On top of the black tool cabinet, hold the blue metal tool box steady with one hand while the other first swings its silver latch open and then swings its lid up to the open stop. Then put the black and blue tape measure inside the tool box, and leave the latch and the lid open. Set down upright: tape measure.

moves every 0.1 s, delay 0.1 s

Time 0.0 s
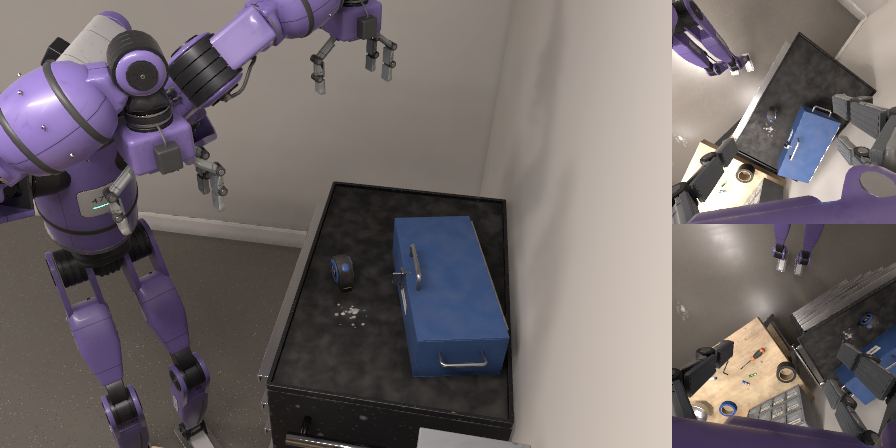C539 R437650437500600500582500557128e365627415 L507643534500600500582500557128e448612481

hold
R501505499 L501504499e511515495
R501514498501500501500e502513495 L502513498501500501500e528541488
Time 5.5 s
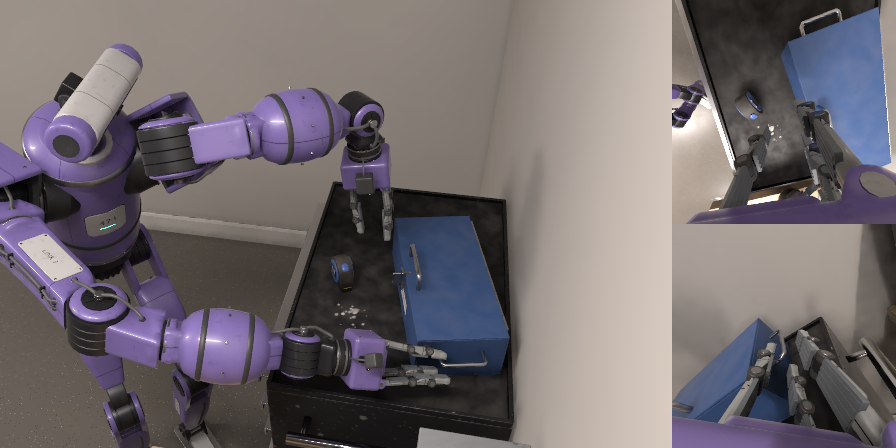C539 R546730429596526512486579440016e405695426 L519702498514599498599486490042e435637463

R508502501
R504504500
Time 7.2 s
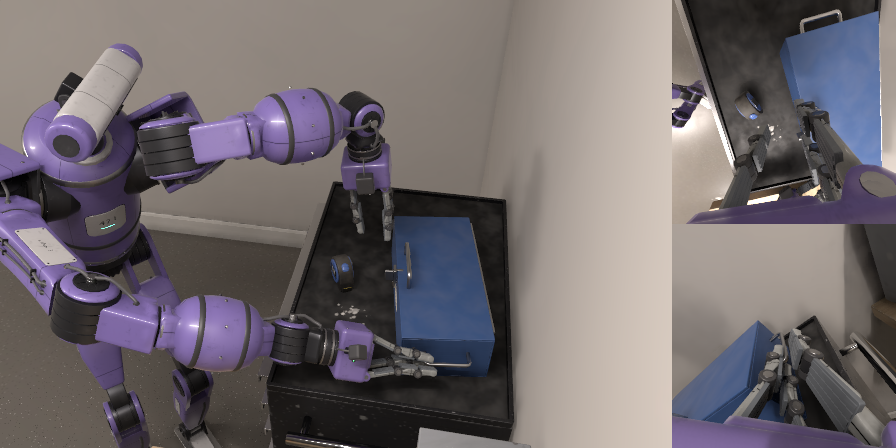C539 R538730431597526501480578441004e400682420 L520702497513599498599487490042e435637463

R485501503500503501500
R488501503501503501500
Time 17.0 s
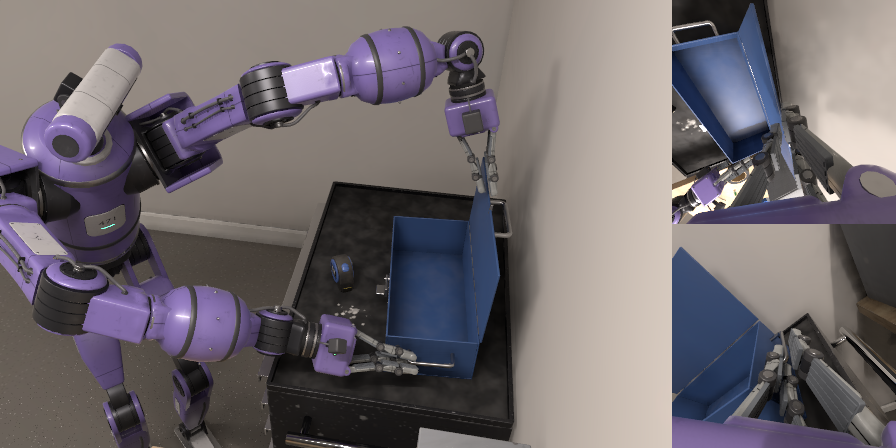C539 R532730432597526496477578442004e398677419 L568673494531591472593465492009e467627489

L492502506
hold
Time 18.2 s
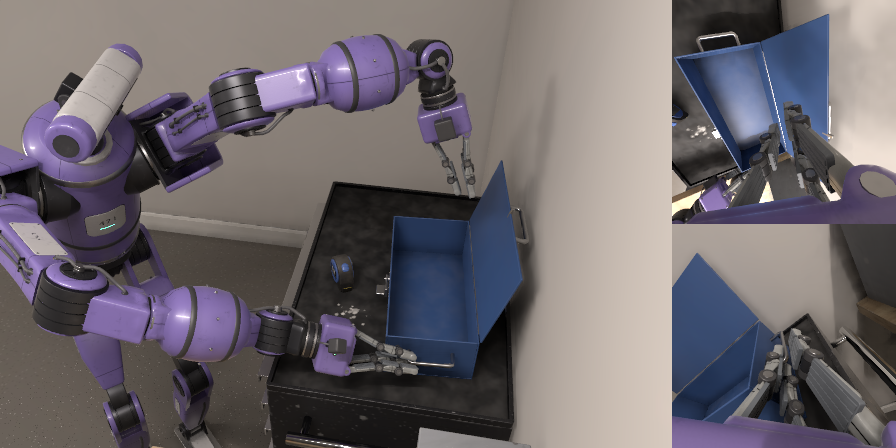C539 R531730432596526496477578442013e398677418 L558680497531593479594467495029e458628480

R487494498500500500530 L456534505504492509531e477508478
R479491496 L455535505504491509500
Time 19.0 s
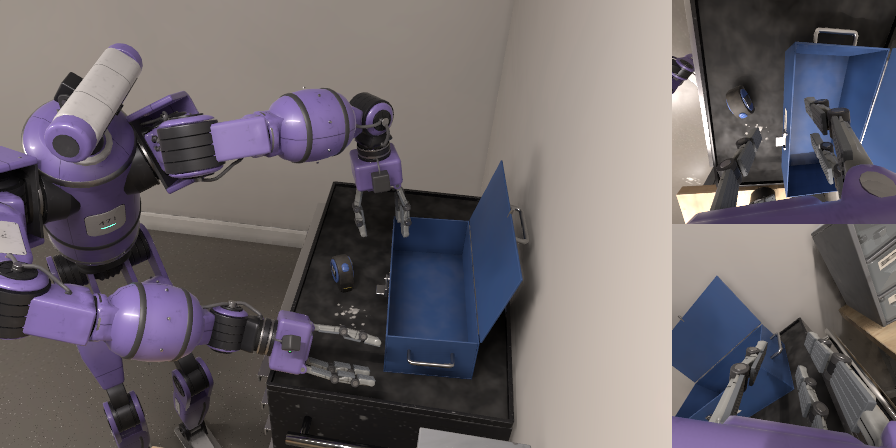C539 R510720425596526496476578442050e377664406 L519710501510599494598491517070e439639463

R486492493 L463529504503493508500e486515488
R494496497 L474521503502495506500e489511491
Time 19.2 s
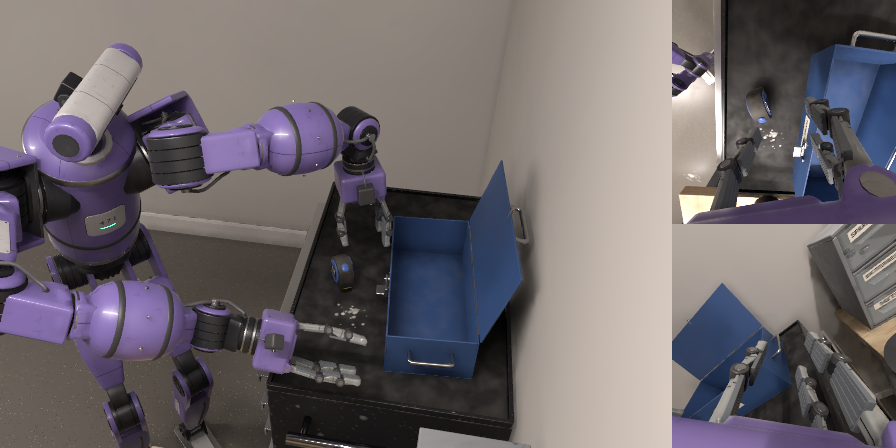C539 R505717423596526496477578442050e373662405 L510716503505600498597496523070e435643460

L484513502502497504500e495507496
L492506501
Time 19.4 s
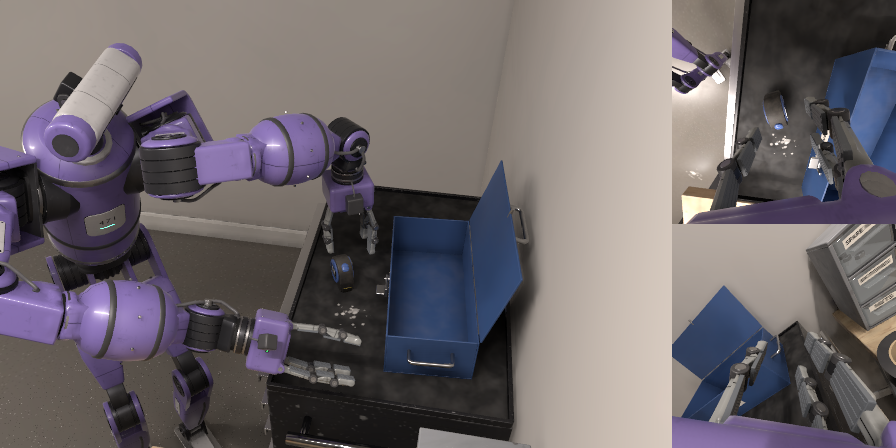C539 R504717423596526496477578442050e372662405 L505720503501600499596499526070e434644459

L497502500
hold
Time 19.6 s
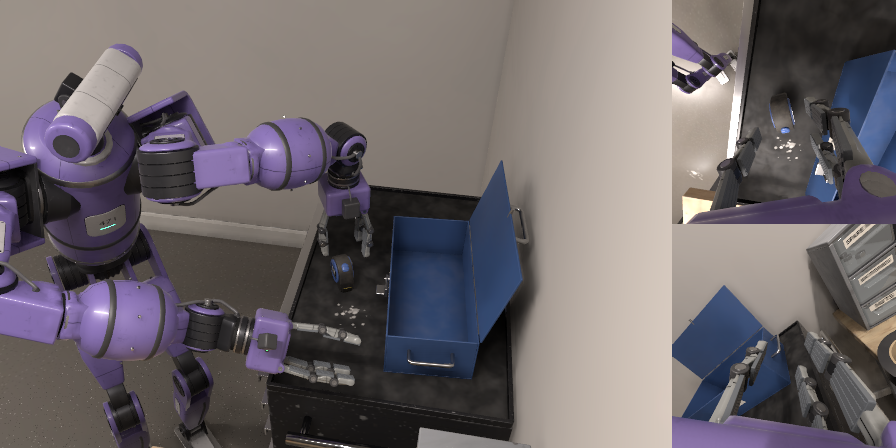C539 R504717423596526496477578442050e372662405 L504721503500600500596500527070e433645459

hold
L501505500
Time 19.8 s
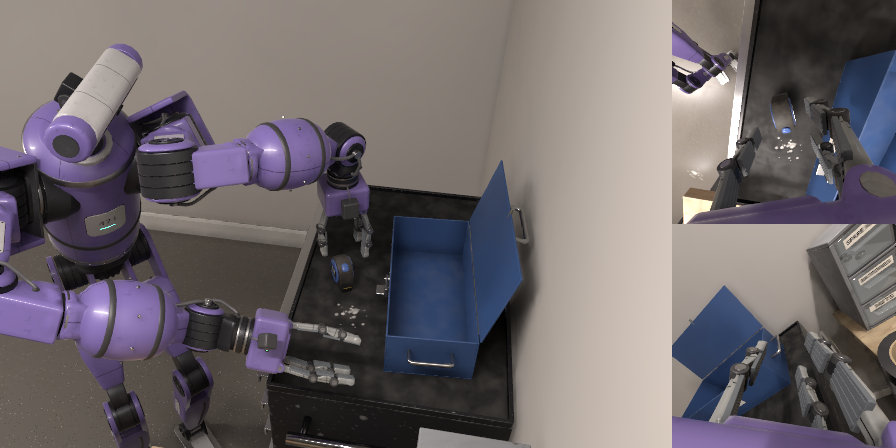C539 R504716423596526496477578442050e372662405 L504721503500600500596500527070e433645459

L500511500
L499519500
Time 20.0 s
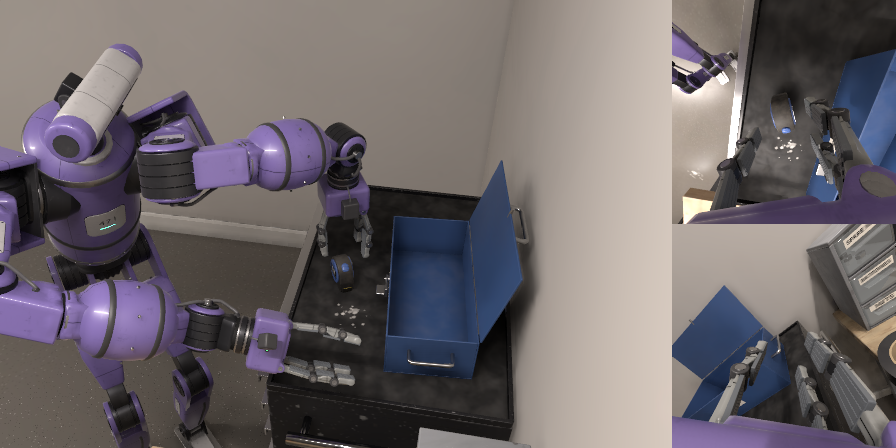C539 R504717423596526496477578442050e372662405 L504723503500600500596500527070e434646459

L499524500
L500526500500499500500
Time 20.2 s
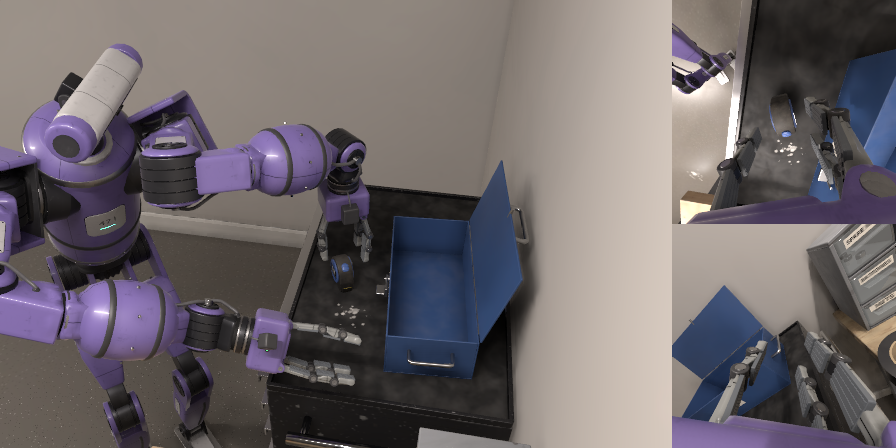C539 R504717423596526496477578442050e372662405 L504727503500600500596500527070e435649458

L500525500
L500522500e505509498
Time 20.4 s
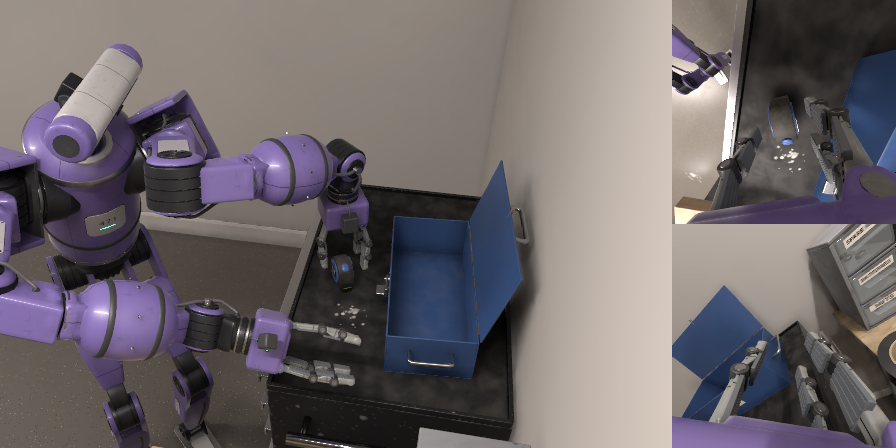C539 R504717423596526496477578442050e372662405 L504733503500600500596500528070e436652457

L500517500500500500460
L500511500500500500460
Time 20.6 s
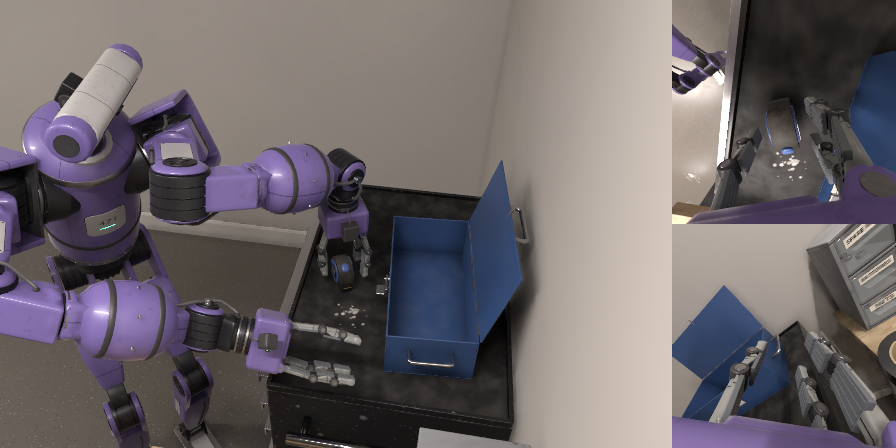C539 R504717423596526496477578442050e372662405 L504738503500600500596500528070e438653456

L500506500500500500460
L500502500
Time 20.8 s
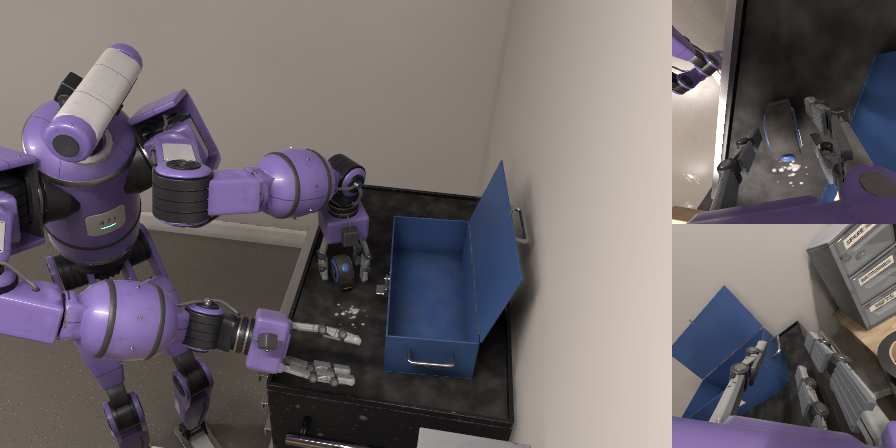C539 R504717423596526496477578442050e372662405 L504740503500600500596500528067e438654456

L500501500500500500460
L500500500500500500474
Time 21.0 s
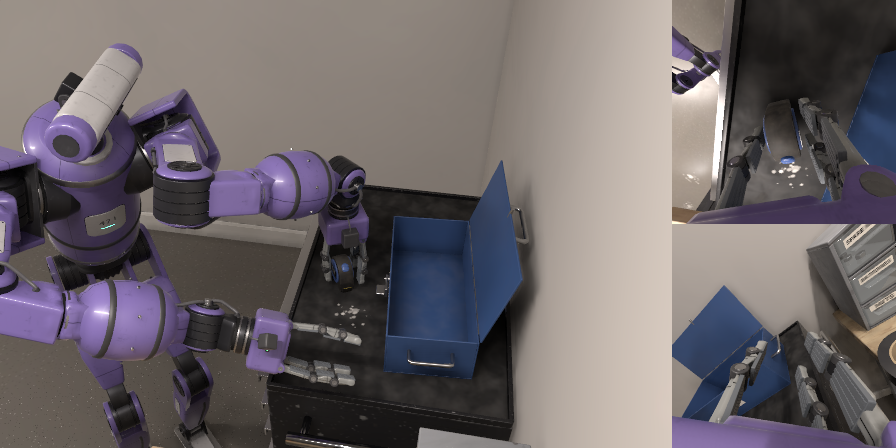C539 R504717423596526496477578442050e372662405 L504740503500600500596500528035e438655456

hold
hold
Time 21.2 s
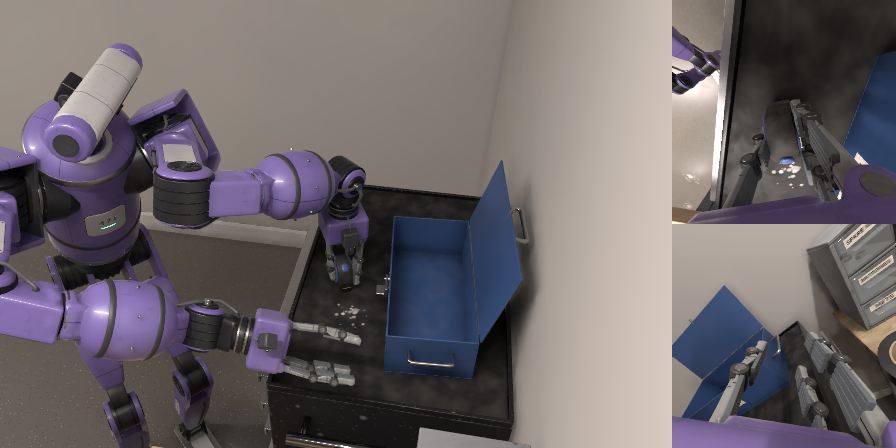C539 R504717423596526496477578442050e372662405 L504740503500600500596500528032e438655456

hold
hold
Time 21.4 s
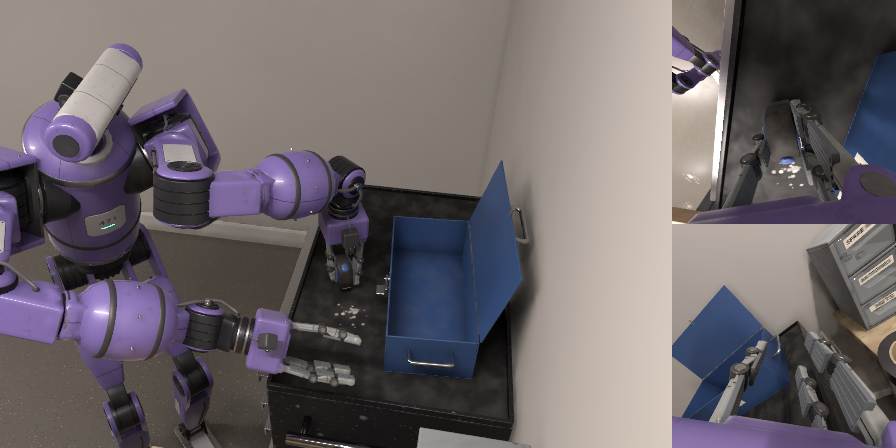C539 R504717423596526496477578442050e372662405 L504740503500600500596500528032e438655456

L500495500
L500489500
L502477499
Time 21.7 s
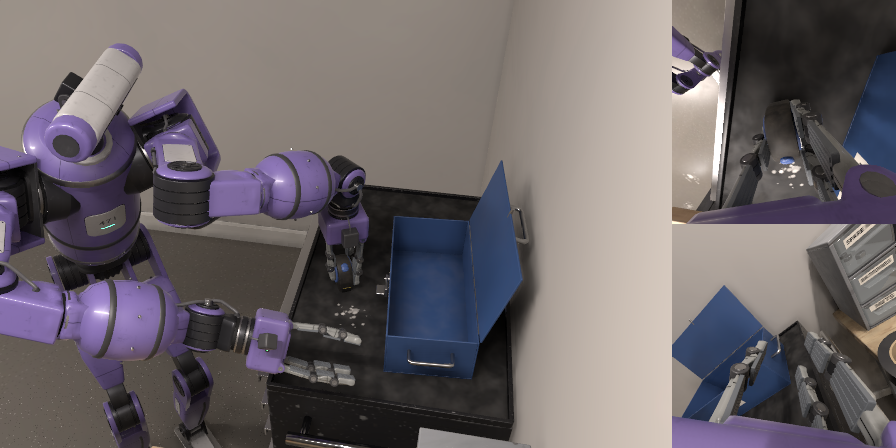C539 R504717423596526496477578442050e372662405 L504739503500600500596500528031e437654456

L504465499
L507453498e495476508
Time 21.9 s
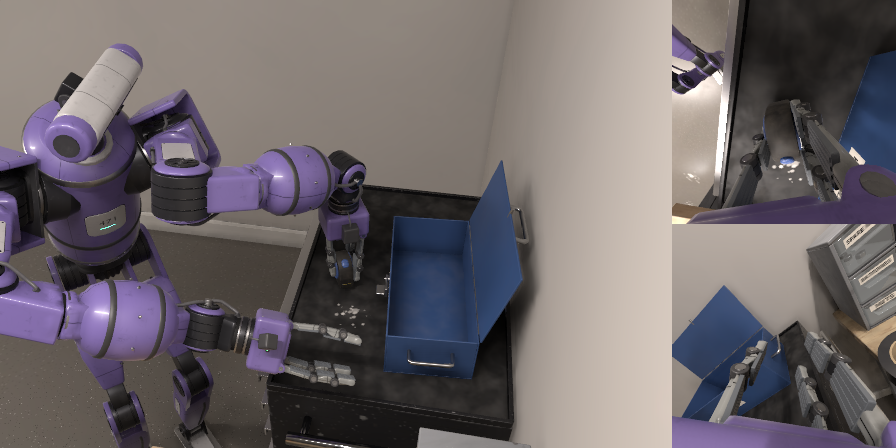C539 R504717423596526496477578442050e372662405 L504733503500600500596500528031e436650457

L510446498e497472511
L515444497e501473513
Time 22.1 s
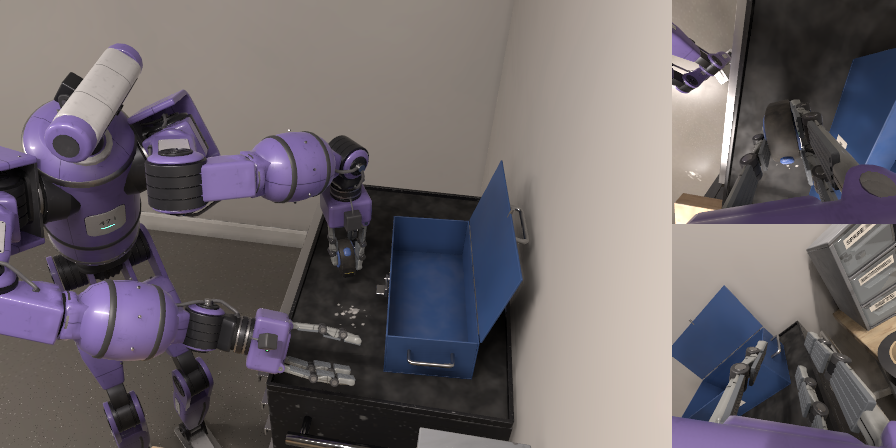C539 R504717423596526496477578442050e372662405 L506722502500600500596500528031e435644460

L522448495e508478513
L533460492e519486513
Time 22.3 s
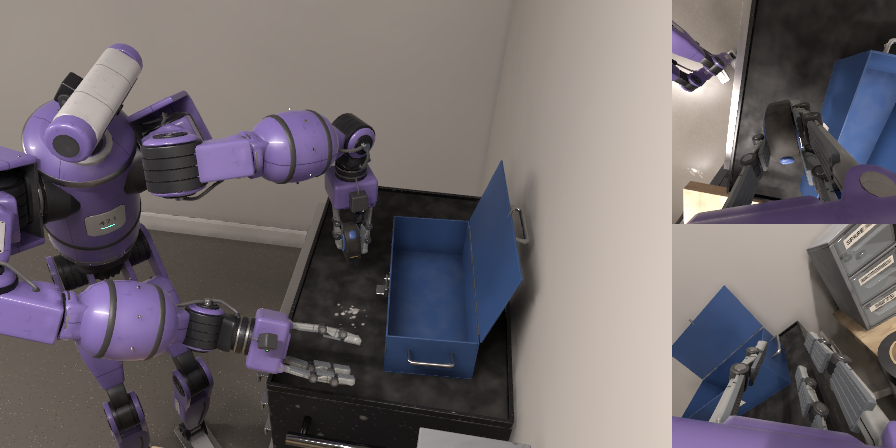C539 R504717423596526496477578442050e372662405 L510710502500600500596500528031e437639462

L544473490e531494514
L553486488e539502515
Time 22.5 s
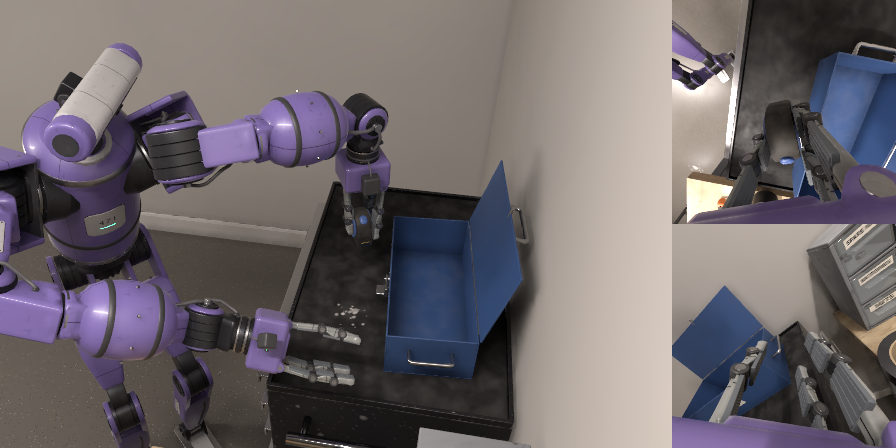C539 R504716423596526496477578442050e372662405 L517702500499600500596501528032e443638465

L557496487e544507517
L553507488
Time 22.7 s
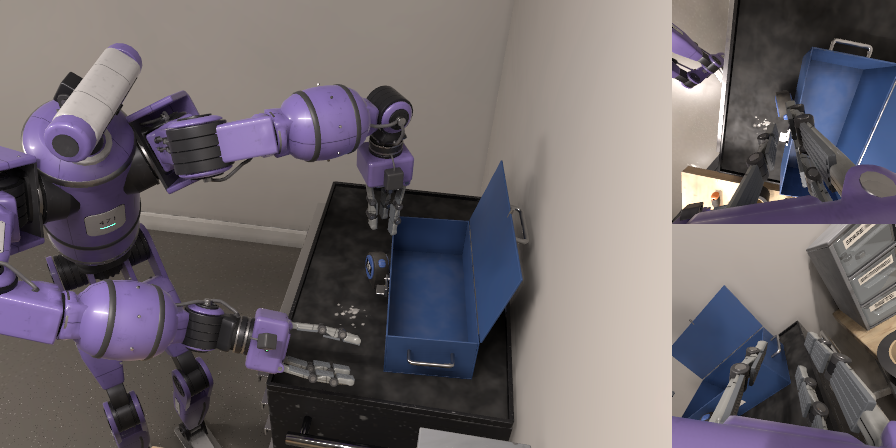C539 R504717423596526496477578442050e372662405 L529699497499600501596501528019e453639469

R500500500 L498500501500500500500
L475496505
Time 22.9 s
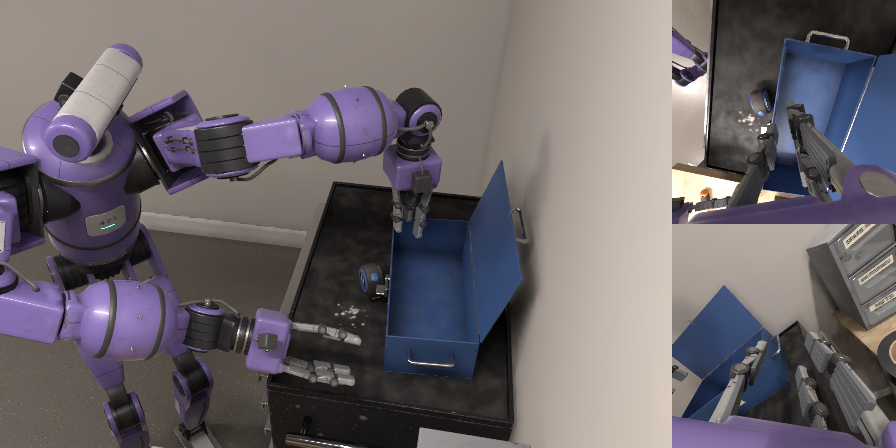C539 R504717423596526496476578442050e372662405 L539701495498600501596501528019e456641470

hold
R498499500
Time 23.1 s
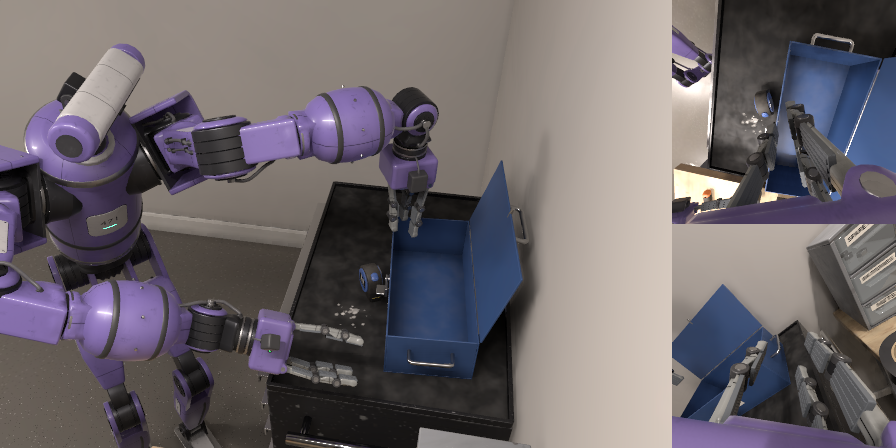C539 R504716423597526496477578442050e372662405 L531699496499600501596501528019e453639469

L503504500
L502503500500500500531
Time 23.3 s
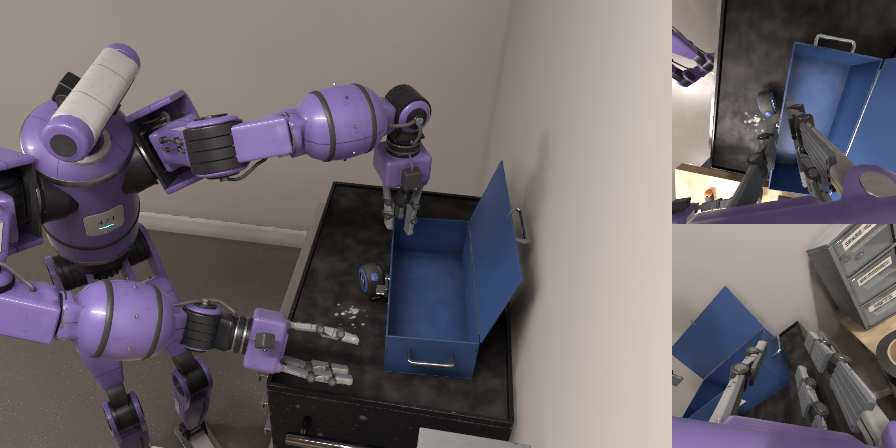C539 R504717423596526496477578442050e372662405 L532699496499600501596501528019e453640469

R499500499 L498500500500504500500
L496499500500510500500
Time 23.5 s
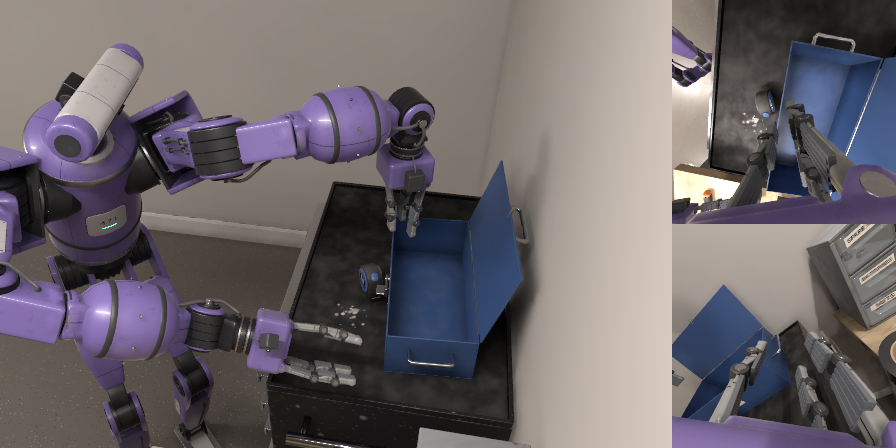C539 R505717423596526496477578442050e372662405 L532700496499600501596501527019e453639469

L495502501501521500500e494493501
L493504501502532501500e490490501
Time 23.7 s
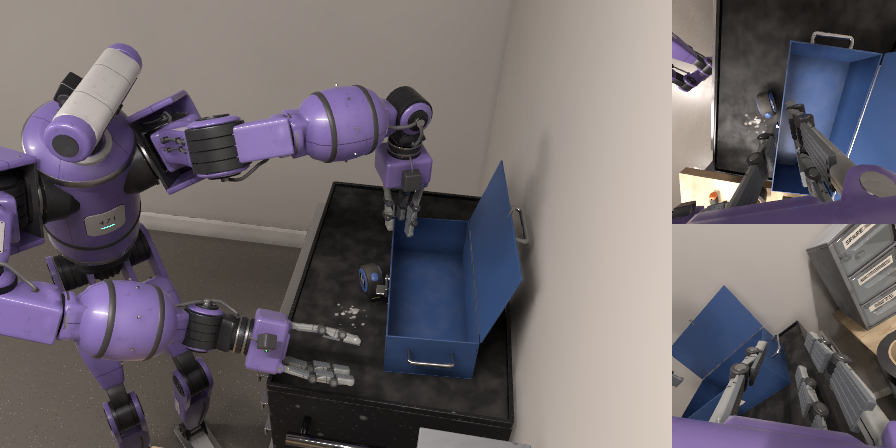C539 R504717423596526496477578442050e372662405 L531699496499600501598501517030e451638469

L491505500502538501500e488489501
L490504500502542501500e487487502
